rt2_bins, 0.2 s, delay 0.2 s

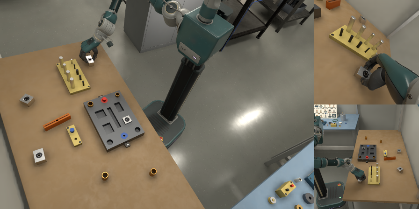R 389 -422 32, 0 1 -100, 94 -34 -1, 24, tips 15 27 124, 23 66 125, 6 66 124, -10 40 62, -21 39 56. Base. Camera 930 325 980, -53 -24 -81, -65 73 21

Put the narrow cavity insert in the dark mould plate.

0 135 139 148 128 127 129 229 128 128 128 128 128 128 128 128 128 128 128 128 128 128 127 128 128 128
